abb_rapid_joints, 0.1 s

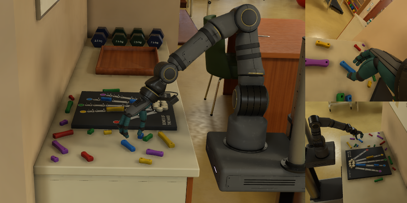R joints -89 -19 -79 132 -12 14 -14, 442 88 47, 6 3 -100, 88 47 7, 33, tips 12 16 105, 18 62 105, 4 62 105. Torso joints 512. Base. Camera 466 1422 658, -6 -93 -35, -100 5 4
MoveAbsJ [-88.6,-18.6,-78.8,131.7,-11.7,13.6,-13.5], vmax, fine, tool0;
g_MoveTo 33.2;
Set_thumb [12.5,16.5,104.7];
Set_index [17.6,62.1,105.4];
Set_middle [3.9,62.5,105.0];
Set_torso [511.8];
Set_base [0.0,0.0,0.0];

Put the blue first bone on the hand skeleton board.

MoveAbsJ [-90.4,-19.6,-80.0,131.7,-12.1,13.8,-14.6], vmax, fine, tool0;
g_MoveTo 33.5;
Set_thumb [12.7,16.7,104.7];
Set_index [17.6,61.9,105.4];
Set_base [0.3,0.2,0.0];
